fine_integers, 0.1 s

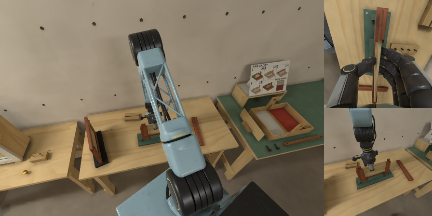R 616 -209 186, 5 -6 -100, 92 -38 7, 0, tips 0 -15 176, 30 9 178, 0 9 178, -30 8 178. Camera 4 157 1179, 54 -39 -74, -59 -81 0
61552,-20901,18612,25487,17047,192,28,0,-1474,17558,3034,912,17782,0,884,17786,-3034,777,17825

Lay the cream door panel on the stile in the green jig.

61483,-20848,18297,25474,17039,177,40,0,436,16655,3034,-292,17272,0,187,17539,-3034,-581,17162
